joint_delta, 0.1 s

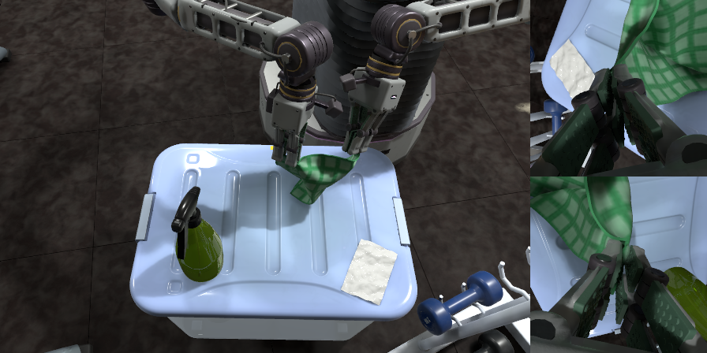R joints 44 59 -46 109 60 -96 -16, 555 -340 581, 14 -10 -99, 80 -57 17, 7. L joints 77 6 -89 88 55 -69 25, 560 -198 586, 38 -29 -88, -84 -51 -20, 2. Torso joints 13. Camera 1094 -486 1276, -57 11 -81, 17 98 1

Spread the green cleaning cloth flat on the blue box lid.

R529501505482500497433499 L539475509439567491368498
